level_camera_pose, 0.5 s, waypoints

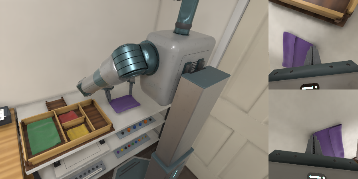R 64 836 1160, 3 96 -27, 15 -27 -95, 3. L -119 837 1030, 26 96 -11, -87 28 41, 3. Base. Camera 855, 7 56 83, 99 -12 0
R516709540503596473515473405003 L470709507526596489413528541003 B500500500

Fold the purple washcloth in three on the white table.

R516709539503596473515473405018 L470709507526596489413528540018
